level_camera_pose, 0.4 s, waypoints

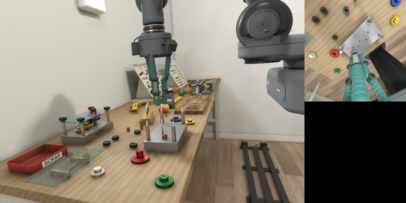R 12 119 620, 0 100 0, 34 0 94, 18. Base. Camera 1062, -2 19 98, 100 8 0
R503530405500600500534500594018 B500500500

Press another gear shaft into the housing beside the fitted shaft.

R495535444500600499534501594019
